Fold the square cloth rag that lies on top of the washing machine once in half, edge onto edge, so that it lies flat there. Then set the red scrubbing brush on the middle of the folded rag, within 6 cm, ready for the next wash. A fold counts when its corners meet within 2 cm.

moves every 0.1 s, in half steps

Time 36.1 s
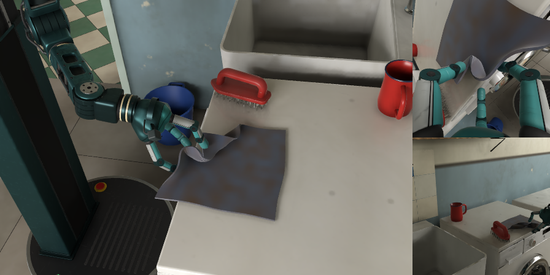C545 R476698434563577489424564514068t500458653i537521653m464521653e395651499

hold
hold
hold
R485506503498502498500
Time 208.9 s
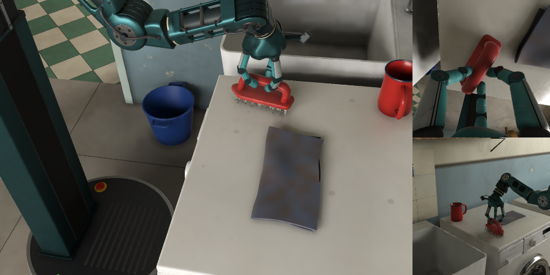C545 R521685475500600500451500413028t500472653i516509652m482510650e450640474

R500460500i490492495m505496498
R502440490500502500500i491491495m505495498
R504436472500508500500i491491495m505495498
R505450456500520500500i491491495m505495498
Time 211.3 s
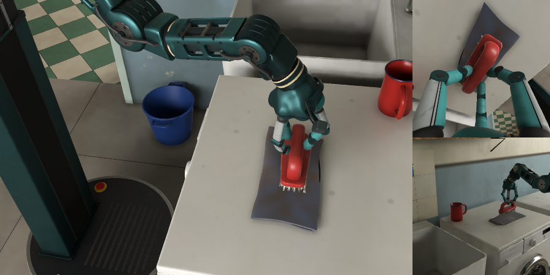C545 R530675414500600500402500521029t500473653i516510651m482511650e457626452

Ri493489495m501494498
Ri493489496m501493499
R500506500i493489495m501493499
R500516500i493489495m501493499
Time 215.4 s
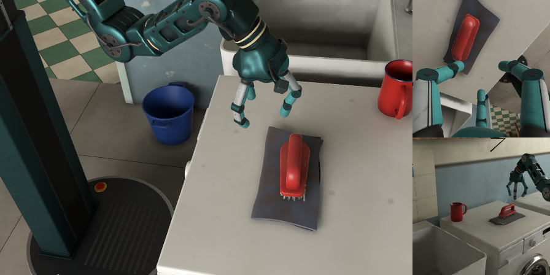C545 R515659422500600500402500521075t500454652i540523652m460523652e449635456

hold
hold
hold
hold
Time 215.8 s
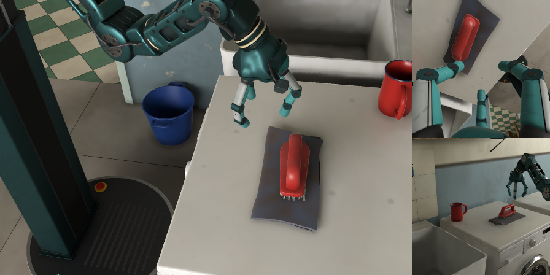C545 R515659422500600500402500521075t500454652i540523652m460523652e449635456

hold
hold
hold
hold
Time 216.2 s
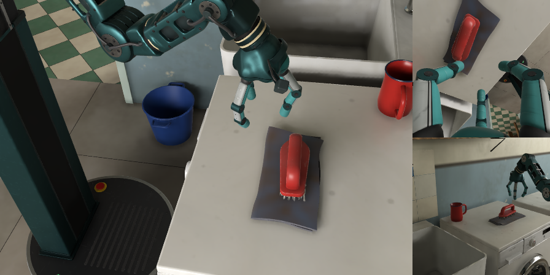C545 R515659422500600500402500521075t500454652i540523652m460523652e449635456

done
